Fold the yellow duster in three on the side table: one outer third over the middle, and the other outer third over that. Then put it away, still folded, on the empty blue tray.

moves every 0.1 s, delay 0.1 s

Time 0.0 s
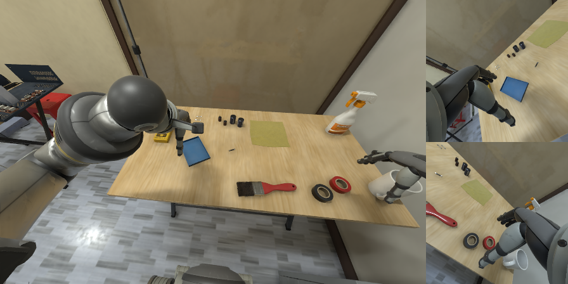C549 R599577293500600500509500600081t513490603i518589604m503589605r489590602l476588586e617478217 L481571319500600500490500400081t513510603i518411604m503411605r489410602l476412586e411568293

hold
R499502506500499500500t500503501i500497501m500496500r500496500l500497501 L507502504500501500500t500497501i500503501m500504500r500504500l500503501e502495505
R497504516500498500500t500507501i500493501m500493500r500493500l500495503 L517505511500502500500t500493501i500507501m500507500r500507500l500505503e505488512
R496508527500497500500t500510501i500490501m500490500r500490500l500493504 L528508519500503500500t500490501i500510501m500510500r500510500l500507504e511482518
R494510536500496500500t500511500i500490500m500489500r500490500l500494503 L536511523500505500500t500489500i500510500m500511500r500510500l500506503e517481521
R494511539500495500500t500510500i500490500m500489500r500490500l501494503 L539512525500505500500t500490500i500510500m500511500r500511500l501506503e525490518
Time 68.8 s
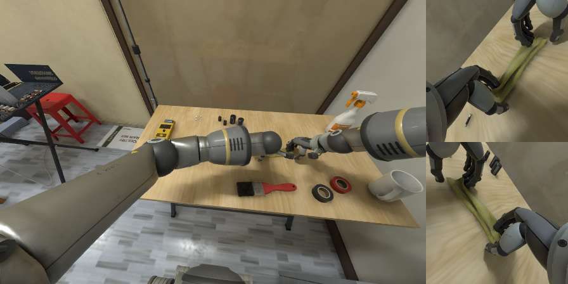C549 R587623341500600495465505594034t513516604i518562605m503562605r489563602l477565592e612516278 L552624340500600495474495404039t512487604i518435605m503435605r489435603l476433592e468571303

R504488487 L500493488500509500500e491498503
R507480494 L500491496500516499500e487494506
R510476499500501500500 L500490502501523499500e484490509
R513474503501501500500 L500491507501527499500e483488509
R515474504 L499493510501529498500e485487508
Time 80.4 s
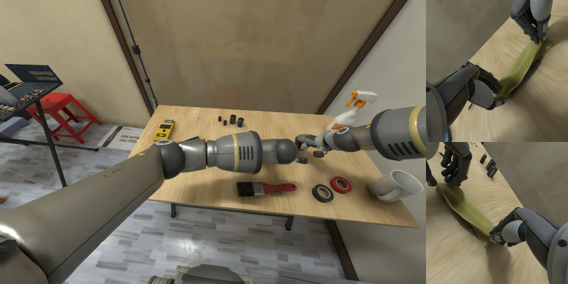C549 R590619344501600500465500594000t512534606i518543606m503539606r489538602l477540592e613515276 L554621336500600500491500400014t513473604i518445605m503446605r490446602l477444592e473571301

L500508499t500501500m500501500
Lt500498500i500501500
L500501501t500504501i500501501
hold
Li500501500
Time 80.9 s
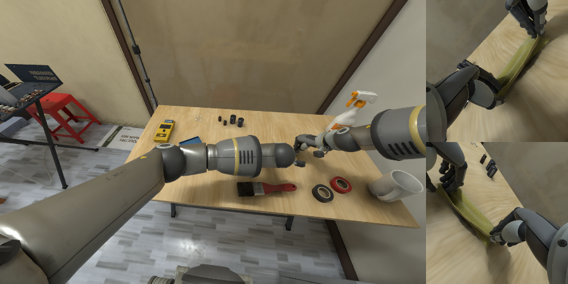C549 R590619344501600500465500594000t512534606i518543606m503539606r489538602l477540592e613515276 L554624335500600500491500400014t513473604i518446606m503447605r490446602l477444592e473573300

hold
hold
hold
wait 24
L500501499503500500500t500496500i500502500m500503500r500503500l500503500
L500503499505500499500t500494500i500505500m500505500r500506500l500506500
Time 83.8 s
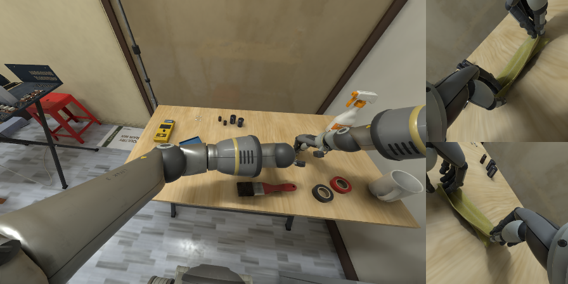C549 R590619344501600500465500594000t512534606i518543606m503539606r489538602l477540592e613515276 L554624335500600501491501400015t513474605i518447605m503447605r490447602l477445592e473573300

L500502500504500499500t500494500m500505500
L499501501t500494500i500505500m500505500r500506500l500506500
Lt500495500i500505500m500505500r500506500l500506500
Lt500495500i500505500m500505500r500506500l500506500
Lt500494500i500505500m500505500r500506500l500506500
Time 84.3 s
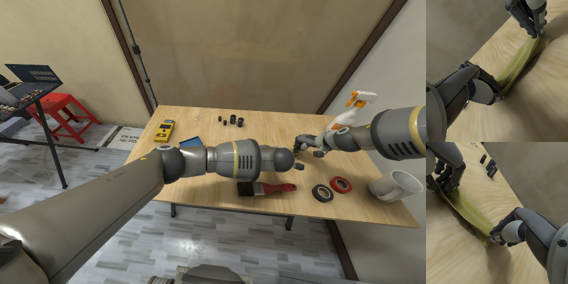C549 R590619344501600500465500594000t512534606i518543606m503539606r489538602l477540592e613515276 L554625335501600505491505401000t513466605i518454606m503455605r489456603l477454592e473573299

Lt500493499i500506499m500505500r500505499l500505499
Li499507498m500505500
Lt500491498m500503499
Lt501486496i499509497m500504498r500501500
Lt502481494i499511496m501505497
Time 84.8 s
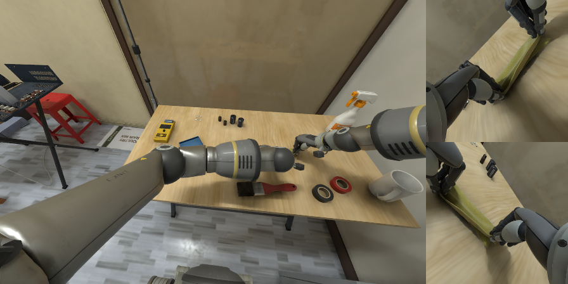C549 R590619344500600500465500594000t512534606i518543606m503539606r489538602l477540592e613515276 L554625335501600505491505401000t513465606i518456606m503459606r489462602l476460591e473573299

hold
Lt501482494
Lm500505498
hold
hold
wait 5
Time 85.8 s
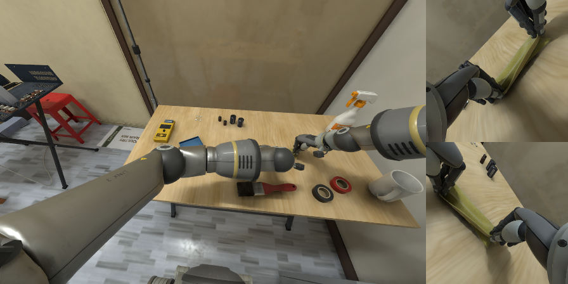C549 R590619344500600500465500594000t512534606i518543606m503539606r489538602l477540592e613515276 L554625335501600505491505401000t512463605i519458606m503460606r489462602l476460591e473573299

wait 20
L500497501
L500494502
L500491504
L500490504
L500491503
L499493502
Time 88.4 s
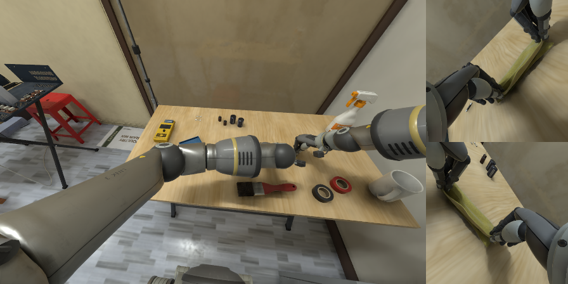C549 R590619344501600500465500594000t512534606i518543606m503539606r489538602l477540592e613515276 L554621337501600505491505401000t512463605i519457606m503460606r489462602l476460591e472572301

hold
hold
L501500500
hold
L500500500
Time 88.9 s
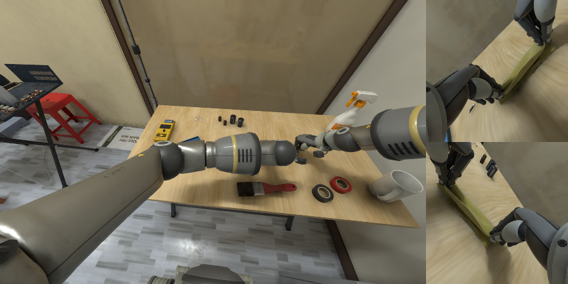C549 R590619344500600500465500594000t512534606i518543606m503539606r489538602l477540592e613515276 L554620337501600505491505401000t512463605i519457606m503460606r489462602l476460591e472571301

hold
hold
hold
hold
hold
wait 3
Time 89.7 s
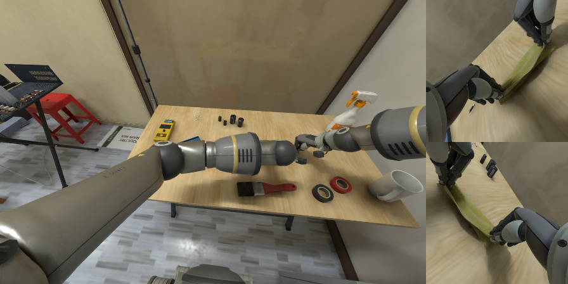C549 R590619344501600500465500594000t512534606i518543606m503539606r489538602l477540592e613515276 L554620337501600505491505401000t512463605i519457606m503460606r489462602l476460591e472571301

hold
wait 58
R500495502 L499495504499500501500
R500491505 L498491508e499491506
R499490510 L497489513499500500500e498488507
R499491515 L496490518498500500500e498485509
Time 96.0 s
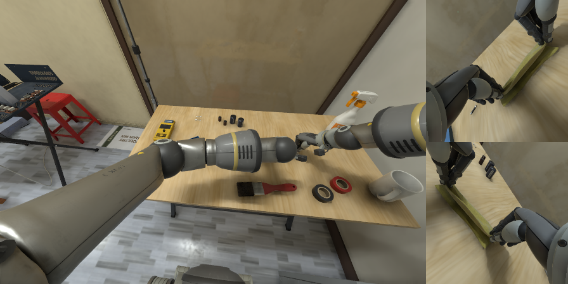C549 R590617345500600500465500594000t512534606i518543606m503539606r489538602l477540592e613513277 L554618339500600504491504400000t512463605i519457606m503460606r489462602l476460591e472570302

R498493519 L497492521497500500500e500482510
R498496520 L497495521e501486507
R498498517 L498498517498500500500
R498500512 L498499513
R499501506 L499500507
